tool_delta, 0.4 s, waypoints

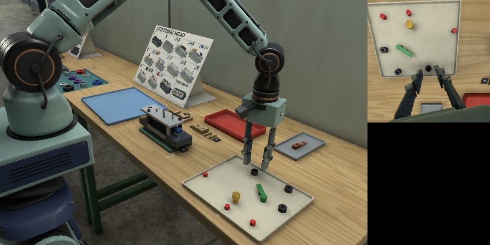R 203 471 722, 0 100 0, -80 0 60, 40. Base. Camera 522, 0 45 90, 100 -1 0

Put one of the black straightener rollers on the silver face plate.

R501500522500500500500 B500500500
